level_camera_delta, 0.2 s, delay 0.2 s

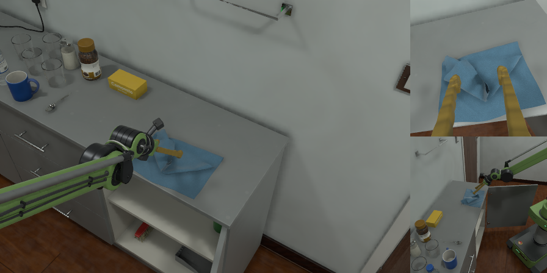R -92 999 902, 35 74 58, 86 0 -51, 75. Camera 1893, 2 72 69, 100 -3 0

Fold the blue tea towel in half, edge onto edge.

R522502539466502521510
